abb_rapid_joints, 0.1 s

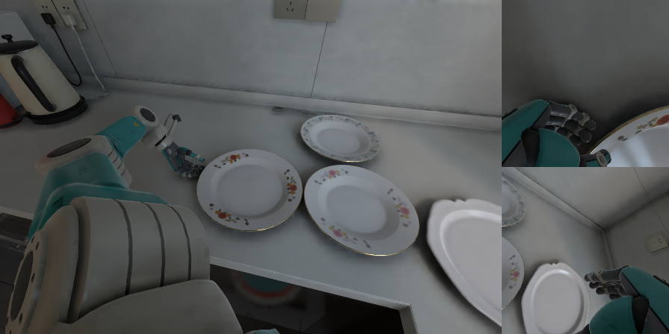R joints 119 3 -74 71 -109 100 -115, 395 46 289, 0 0 -100, 100 0 0, 63, tips 10 -8 81, 14 69 82, 3 70 83, -8 70 80, -19 69 68. L joints -38 64 46 50 -64 88 -107, 181 457 29, 69 -69 -22, 16 -16 97, 17, tips 9 -16 82, 14 -46 83, 3 -41 82, -8 -46 80, -18 -48 72. Torso joints 303. Head 58 45. Camera 89 71 395, 37 60 -71, 85 -53 0
T_ROB_R: MoveAbsJ [118.7,2.8,-73.6,71.5,-108.9,99.7,-115.1], vmax, fine, tool0;
T_ROB_R: g_MoveTo 63.4;
T_ROB_R: Set_thumb [9.8,-7.6,81.3];
T_ROB_R: Set_index [13.9,69.4,82.1];
T_ROB_R: Set_middle [2.6,69.8,82.7];
T_ROB_R: Set_ring [-8.3,70.1,80.3];
T_ROB_R: Set_little [-18.6,68.6,67.6];
T_ROB_L: MoveAbsJ [-38.3,64.3,46.1,49.6,-64.0,88.1,-107.4], vmax, fine, tool0;
T_ROB_L: g_MoveTo 17.5;
T_ROB_L: Set_thumb [9.5,-16.1,82.1];
T_ROB_L: Set_index [13.9,-45.9,82.6];
T_ROB_L: Set_middle [2.7,-41.0,81.8];
T_ROB_L: Set_ring [-8.2,-46.2,80.5];
T_ROB_L: Set_little [-18.0,-47.6,72.3];
Set_torso [302.9];
Set_head [57.9,45.0];

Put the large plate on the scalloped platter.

T_ROB_R: MoveAbsJ [118.8,2.6,-73.6,71.2,-108.9,99.7,-115.2], vmax, fine, tool0;
T_ROB_L: MoveAbsJ [-37.8,63.9,45.9,49.8,-63.7,88.1,-107.5], vmax, fine, tool0;
T_ROB_L: g_MoveTo 37.3;
T_ROB_L: Set_thumb [9.5,-5.1,82.1];
T_ROB_L: Set_index [13.9,-56.9,82.6];
T_ROB_L: Set_middle [2.7,-62.5,81.8];
T_ROB_L: Set_ring [-8.2,-55.2,81.0];
T_ROB_L: Set_little [-18.0,-57.6,71.3];
